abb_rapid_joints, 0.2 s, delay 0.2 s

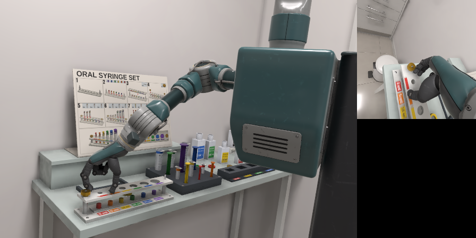R joints 94 26 -119 113 -139 48 -101, 487 57 76, 1 1 -100, 83 55 1, 46, tips 15 16 125, 23 76 125, 6 78 126, -10 40 66, -22 39 59. Torso joints 752. Base. Camera -87 645 411, 50 -85 -15, -85 -52 10
MoveAbsJ [94.1,25.9,-118.7,113.2,-139.5,48.3,-101.0], vmax, fine, tool0;
g_MoveTo 46.1;
Set_thumb [15.1,15.9,124.6];
Set_index [22.7,76.5,125.1];
Set_middle [5.9,77.5,125.7];
Set_ring [-9.7,40.2,65.7];
Set_little [-21.6,39.3,59.3];
Set_torso [751.7];
Set_base [0.0,0.0,0.0];

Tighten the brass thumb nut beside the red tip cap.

MoveAbsJ [92.8,24.7,-117.8,116.7,-141.9,52.5,-97.6], vmax, fine, tool0;
g_MoveTo 44.6;
Set_thumb [15.2,15.2,124.3];
Set_index [23.6,74.3,125.4];
Set_middle [5.9,77.3,125.6];
Set_ring [-9.7,40.2,65.8];
Set_little [-21.4,39.3,59.3];
